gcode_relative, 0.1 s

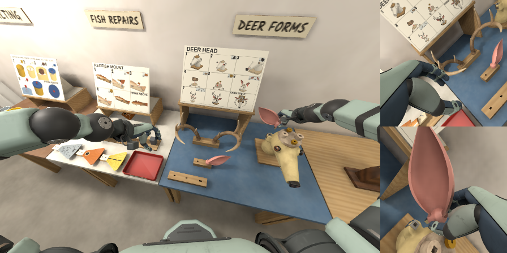R 549 -481 274, 5 1 -100, 97 -23 5, 19, tips 13 23 104, 20 55 105, 5 54 105, -8 36 47. L 411 117 352, -11 -23 -97, -90 43 0, 41, tips 13 -13 105, 20 -66 105, 5 -66 105, -8 -34 55. Base. Head -3 48. Camera 133 -6 750, 66 -4 -75, -5 -100 0

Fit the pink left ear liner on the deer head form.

T1 G91 G1 X3.2 Y-2.7 Z-9.7 A0.0 B0.0 C0.0 S4.3
